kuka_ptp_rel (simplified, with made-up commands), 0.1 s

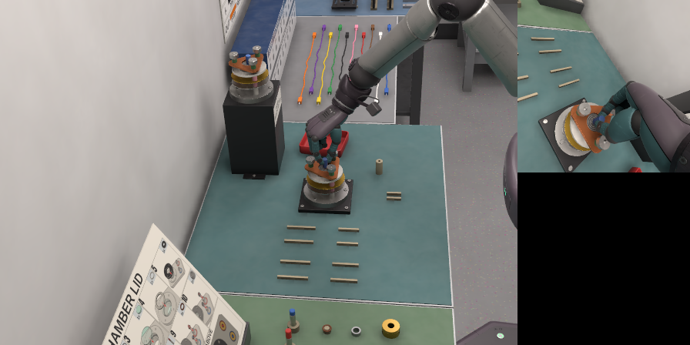R joints -2 41 -25 101 81 44 -113, 573 -55 120, 2 1 -100, 83 56 2, 0, tips 16 38 124, 16 54 125, 6 45 63, -11 43 56, -22 42 51. Torso joints 752. Base. Camera 308 1378 1180, 23 -77 -60, -97 -23 -8

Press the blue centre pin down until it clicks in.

PTP_REL {A1 0.06, A2 0.12, A3 0.08, A4 0.00, A5 0.15, A6 -0.05, A7 -0.18}
SET_thumb({thumb_x -0.5, thumb_y -0.4, thumb_z 0.9})
SET_index({index_x 0.5, index_y -0.9, index_z -1.1})
